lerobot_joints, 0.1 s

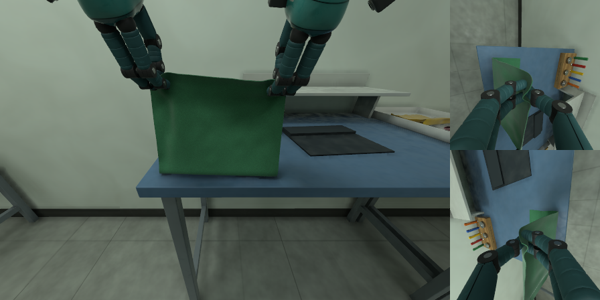R joints 93 54 -68 123 65 -90 -90, 473 -91 1034, 53 2 -85, -85 3 -53, 0, tips 0 -6 146, 12 2 147, -12 4 147. L joints 128 60 -110 124 75 -58 -86, 478 113 1045, 54 -5 -84, 84 -2 54, 0, tips 0 7 146, 12 -5 148, -12 -4 146. Torso joints 479. Base. Head 0 29. Camera 199 0 1060, 88 0 -48, 0 -100 0
{"right_j1.pos": 92.9, "right_j2.pos": 54.0, "right_j3.pos": -67.7, "right_j4.pos": 123.2, "right_j5.pos": 64.5, "right_j6.pos": -89.6, "right_j7.pos": -89.7, "right_grip.pos": 0, "right_thumb_x.pos": 0.0, "right_thumb_y.pos": -6.2, "right_thumb_z.pos": 145.9, "right_index_x.pos": 11.5, "right_index_y.pos": 1.9, "right_index_z.pos": 147.0, "right_middle_x.pos": -11.5, "right_middle_y.pos": 3.7, "right_middle_z.pos": 146.8, "left_j1.pos": 128.0, "left_j2.pos": 60.4, "left_j3.pos": -109.9, "left_j4.pos": 124.3, "left_j5.pos": 74.6, "left_j6.pos": -57.7, "left_j7.pos": -86.0, "left_grip.pos": 0, "left_thumb_x.pos": 0.0, "left_thumb_y.pos": 6.5, "left_thumb_z.pos": 146.3, "left_index_x.pos": 11.5, "left_index_y.pos": -4.7, "left_index_z.pos": 147.5, "left_middle_x.pos": -11.5, "left_middle_y.pos": -4.3, "left_middle_z.pos": 146.4, "t1.pos": 479.0, "forward.pos": 0.0, "left.pos": 0.0, "turn_left.pos": 0.0, "pan.pos": 0.0, "tilt.pos": 28.5}

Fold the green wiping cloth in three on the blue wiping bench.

{"right_j1.pos": 93.8, "right_j2.pos": 54.7, "right_j3.pos": -66.8, "right_j4.pos": 125.0, "right_j5.pos": 65.6, "right_j6.pos": -90.7, "right_j7.pos": -88.7, "right_grip.pos": 0, "right_thumb_x.pos": 0.0, "right_thumb_y.pos": 9.9, "right_thumb_z.pos": 137.2, "right_index_x.pos": 11.5, "right_index_y.pos": -10.6, "right_index_z.pos": 140.4, "right_middle_x.pos": -11.5, "right_middle_y.pos": -8.2, "right_middle_z.pos": 141.3, "left_j1.pos": 129.2, "left_j2.pos": 61.3, "left_j3.pos": -109.3, "left_j4.pos": 125.6, "left_j5.pos": 75.6, "left_j6.pos": -58.6, "left_j7.pos": -86.0, "left_grip.pos": 0, "left_thumb_x.pos": 0.0, "left_thumb_y.pos": -10.6, "left_thumb_z.pos": 137.5, "left_index_x.pos": 11.5, "left_index_y.pos": 10.0, "left_index_z.pos": 140.7, "left_middle_x.pos": -11.5, "left_middle_y.pos": 7.6, "left_middle_z.pos": 140.8, "t1.pos": 479.6, "forward.pos": 0.2, "left.pos": -0.1, "turn_left.pos": 0.0, "pan.pos": 0.0, "tilt.pos": 28.5}
